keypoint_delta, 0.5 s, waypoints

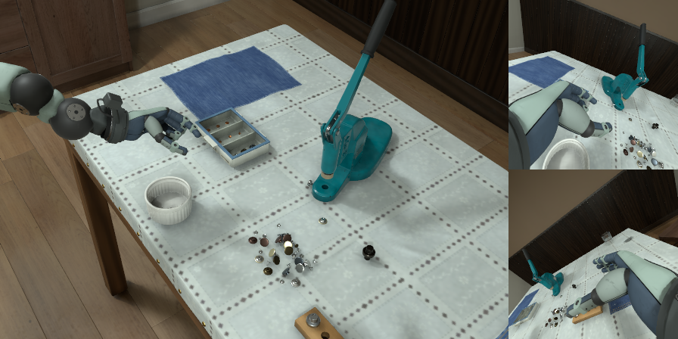R 152 582 258, -20 15 97, 98 9 19, 81, tips 13 -10 103, 18 89 104, 3 89 105, -11 90 102. L -102 632 741, 85 40 -35, -34 -9 -94, 28, tips 13 -10 105, 13 -65 105, 5 -37 62, -9 -34 55. Camera 1543, 2 69 73, 100 -2 0

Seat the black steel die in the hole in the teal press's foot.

R500500499501501500501500500 L685506419463560511465553501t500498500i500500500m500500501r500500500
